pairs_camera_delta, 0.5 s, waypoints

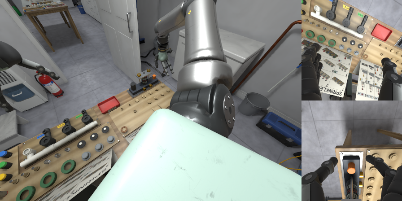R 77 -250 861, 0 62 79, 66 59 -46, 60, tips 0 -40 145, 23 102 129, 0 38 147, -23 101 130. L -388 -39 356, 0 62 79, 54 -66 52, 126, tips 0 76 145, 23 -74 147, 0 -74 147, -23 -74 147. Camera 620, 0 -62 -79

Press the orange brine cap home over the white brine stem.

R: position x=+40 y=-26 z=+19 rotation rx=+0.1 ry=+0.1 rz=-0.1 thumb thumb_x=+0 thumb_y=+1 thumb_z=+0 index index_x=+0 index_y=+0 index_z=+0 middle middle_x=+0 middle_y=+0 middle_z=+0 ring ring_x=+0 ring_y=+1 ring_z=-1 | L: position x=+0 y=+0 z=+0
